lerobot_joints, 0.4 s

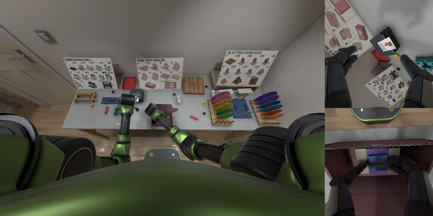R joints -42 9 76 -31 -110 -54, 406 4 34, 0 1 -100, -4 100 1, 53, tips 0 -37 145, 12 33 147, -12 33 146. L joints -4 -8 116 -21 -97 -35, 525 224 185, 69 -10 -72, -50 64 -58, 100, tips 0 59 145, 12 -58 147, -12 -58 147. Torso joints 727. Base. Head 0 64. Camera 94 1 931, 43 0 -90, 0 -100 0
{"right_j1.pos": -42.4, "right_j2.pos": 9.3, "right_j3.pos": 75.8, "right_j4.pos": -31.4, "right_j5.pos": -110.1, "right_j6.pos": -54.4, "right_grip.pos": 42, "right_thumb_x.pos": 0.0, "right_thumb_y.pos": -37.2, "right_thumb_z.pos": 145.2, "right_index_x.pos": 11.5, "right_index_y.pos": 33.2, "right_index_z.pos": 146.5, "right_middle_x.pos": -11.5, "right_middle_y.pos": 32.9, "right_middle_z.pos": 146.5, "left_j1.pos": -3.6, "left_j2.pos": -7.5, "left_j3.pos": 116.2, "left_j4.pos": -20.6, "left_j5.pos": -96.7, "left_j6.pos": -35.1, "left_grip.pos": 79, "left_thumb_x.pos": 0.0, "left_thumb_y.pos": 59.3, "left_thumb_z.pos": 145.3, "left_index_x.pos": 11.5, "left_index_y.pos": -57.6, "left_index_z.pos": 146.7, "left_middle_x.pos": -11.5, "left_middle_y.pos": -57.7, "left_middle_z.pos": 146.8, "t1.pos": 727.0, "forward.pos": 0.0, "left.pos": 0.0, "turn_left.pos": 0.0, "pan.pos": -0.1, "tilt.pos": 64.3}

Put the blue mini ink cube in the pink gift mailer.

{"right_j1.pos": -43.4, "right_j2.pos": 6.3, "right_j3.pos": 83.5, "right_j4.pos": -33.8, "right_j5.pos": -110.6, "right_j6.pos": -59.2, "right_grip.pos": 34, "right_thumb_x.pos": 0.0, "right_thumb_y.pos": -30.4, "right_thumb_z.pos": 144.7, "right_index_x.pos": 11.5, "right_index_y.pos": 28.8, "right_index_z.pos": 146.0, "right_middle_x.pos": -11.5, "right_middle_y.pos": 28.7, "right_middle_z.pos": 146.0, "left_j1.pos": -3.7, "left_j2.pos": -7.6, "left_j3.pos": 116.2, "left_j4.pos": -20.6, "left_j5.pos": -96.7, "left_j6.pos": -35.1, "left_grip.pos": 79, "left_thumb_x.pos": 0.0, "left_thumb_y.pos": 59.5, "left_thumb_z.pos": 145.3, "left_index_x.pos": 11.5, "left_index_y.pos": -57.2, "left_index_z.pos": 146.8, "left_middle_x.pos": -11.5, "left_middle_y.pos": -57.3, "left_middle_z.pos": 146.9, "t1.pos": 727.0, "forward.pos": 0.0, "left.pos": 0.0, "turn_left.pos": 0.0, "pan.pos": 0.0, "tilt.pos": 64.3}
